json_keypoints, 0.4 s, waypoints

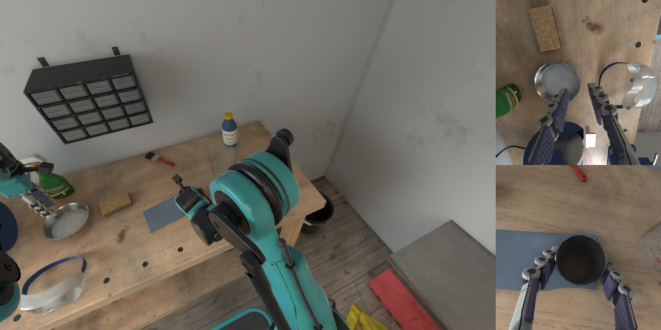R 609 -34 41, 64 0 -77, 0 -100 0, 62. L 630 360 202, 0 0 -100, -99 -17 0, 35. Camera 47 -32 786, 61 -29 -74, -42 -91 0
{"right": {"points": [532.3, -34.1, 133.4, 609.4, 7.1, 41.4, 609.6, -75.4, 41.5]}, "left": {"points": [629.9, 360.3, 321.9, 602.8, 355.8, 201.9, 656.6, 365.0, 201.9]}}

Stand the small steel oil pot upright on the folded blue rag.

{"right": {"points": [532.6, -33.9, 133.0, 609.6, 18.9, 40.9, 609.8, -86.9, 41.2]}}
